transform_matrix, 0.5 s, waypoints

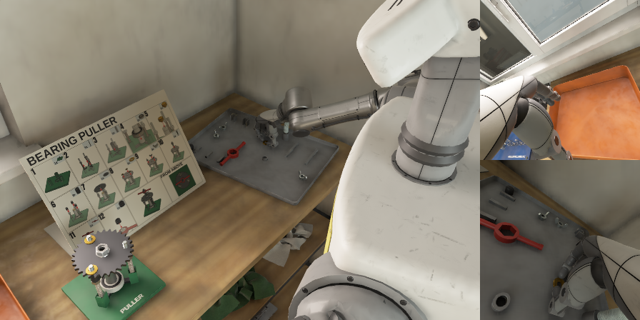R 485 -658 8, 1 0 -100, 91 -41 1, 7, tips 17 34 123, 18 67 124, 7 47 80, -11 44 71. L 596 374 342, 0 0 -100, -99 -11 0, 104, tips 9 10 133, 25 -112 135, 6 -113 135, -11 -113 131. Base. Camera 88 408 854, 33 -70 -63, -91 -42 0
right matrix: 0.406 0.914 0.009 0.485 0.914 -0.406 -0.004 -0.658 0.000 0.010 -1.000 0.008; gripper: 0.007; thumb: 0.017 0.034 0.123; index: 0.018 0.067 0.124; middle: 0.007 0.047 0.080; ring: -0.011 0.044 0.071
left matrix: 0.109 -0.994 -0.004 0.596 -0.994 -0.109 0.004 0.374 -0.004 0.004 -1.000 0.342; gripper: 0.104; thumb: 0.009 0.010 0.133; index: 0.025 -0.112 0.135; middle: 0.006 -0.113 0.135; ring: -0.011 -0.113 0.131
base: 0.000 0.000 0.000

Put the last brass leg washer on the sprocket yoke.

right matrix: 0.407 0.914 0.005 0.484 0.914 -0.407 -0.002 -0.658 0.000 0.006 -1.000 0.006; gripper: 0.000; thumb: 0.017 0.038 0.121; index: 0.018 0.064 0.122; middle: 0.007 0.047 0.076; ring: -0.011 0.044 0.067
left matrix: 0.109 -0.994 -0.005 0.596 -0.994 -0.109 0.004 0.374 -0.004 0.004 -1.000 0.342
